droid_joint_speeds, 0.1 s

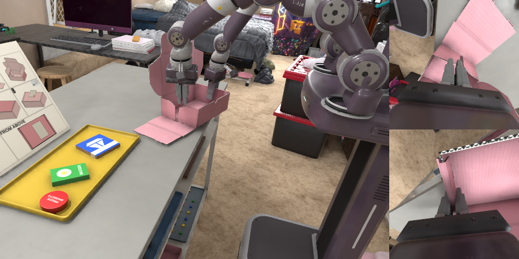R joints -7 40 21 91 -4 24 29, 491 -140 843, 7 -2 -100, 31 95 0, 13. L joints -4 40 24 65 14 53 -88, 540 114 910, -5 -19 -98, 99 11 -8, 8. Torso joints 697. Base. Camera 287 979 1283, 20 -86 -47, -96 -27 10

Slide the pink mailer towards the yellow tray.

[0.09, 0.07, -0.04, -0.10, 0.06, 0.04, -0.49, 1.00, 0.28, -0.27, 0.20, 0.34, 0.34, -0.19, 0.02, 0.90, 0.000, 0.000, 0.000, 0.00]
